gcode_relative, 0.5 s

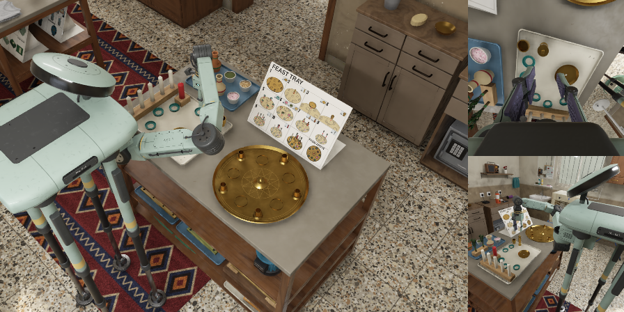R 636 -27 1003, -1 1 -100, -97 -23 0, 39. Base. Camera -315 -1086 2377, 46 43 -78, 69 -73 1

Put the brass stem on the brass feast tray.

G91 G1 X12.4 Y-27.3 Z-44.5 A-0.1 B-0.1 C2.6 S39.4
